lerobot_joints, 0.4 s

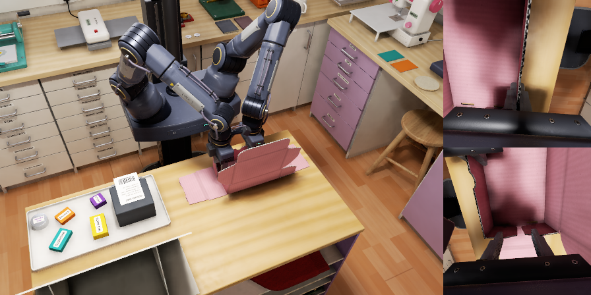R joints -27 44 2 94 -24 53 -45, 450 -5 72, 1 0 -100, 100 0 1, 53. L joints -2 35 11 118 -43 40 -43, 391 139 18, 1 0 -100, -100 1 -1, 3. Torso joints 505. Base. Camera 1211 -355 1051, -62 29 -73, 40 92 2
{"right_j1.pos": -27.3, "right_j2.pos": 44.5, "right_j3.pos": 2.0, "right_j4.pos": 94.4, "right_j5.pos": -24.3, "right_j6.pos": 53.2, "right_j7.pos": -44.5, "right_grip.pos": 48, "left_j1.pos": -2.3, "left_j2.pos": 35.1, "left_j3.pos": 11.0, "left_j4.pos": 117.8, "left_j5.pos": -43.1, "left_j6.pos": 39.9, "left_j7.pos": -42.7, "left_grip.pos": 2, "t1.pos": 505.4, "forward.pos": 0.0, "left.pos": 0.0, "turn_left.pos": 0.0}

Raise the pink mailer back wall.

{"right_j1.pos": -26.9, "right_j2.pos": 45.6, "right_j3.pos": 1.8, "right_j4.pos": 94.7, "right_j5.pos": -24.4, "right_j6.pos": 52.1, "right_j7.pos": -44.5, "right_grip.pos": 49, "left_j1.pos": -2.1, "left_j2.pos": 33.9, "left_j3.pos": 11.6, "left_j4.pos": 118.2, "left_j5.pos": -42.4, "left_j6.pos": 40.7, "left_j7.pos": -43.7, "left_grip.pos": 15, "t1.pos": 503.8, "forward.pos": 0.0, "left.pos": 0.0, "turn_left.pos": 0.0}
